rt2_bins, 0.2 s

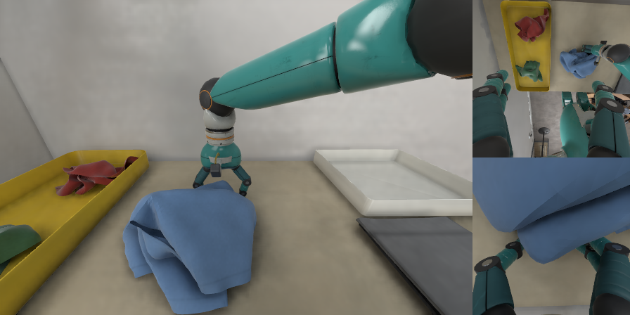R 539 33 19, 0 0 -100, 0 100 0, 76, tips 0 -47 146, 12 46 147, -12 46 147. L 509 297 474, 0 0 -100, 0 -100 0, 126, tips 0 75 145, 12 -74 147, -12 -74 147. Base. Head 0 26. Camera 200 0 291, 90 0 -44, 0 -100 0

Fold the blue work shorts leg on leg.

0 128 128 126 128 128 128 101 128 128 128 128 128 128 128 128 128 128 128 128 128 128 128 0 128 128 128 128 128 128 128 128 128 128 128 128 128 128
